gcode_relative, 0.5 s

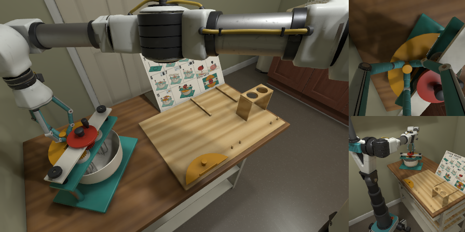R 727 -35 174, -1 0 -100, -97 -26 1, 11, tips 0 -12 199, 10 6 199, -11 6 199. Base. Camera 216 132 616, 35 -62 -70, -89 -45 -5

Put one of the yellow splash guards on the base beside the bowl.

G91 G1 X-2.3 Y-1.1 Z-6.7 A0.2 B-0.2 C0.0 S0.0
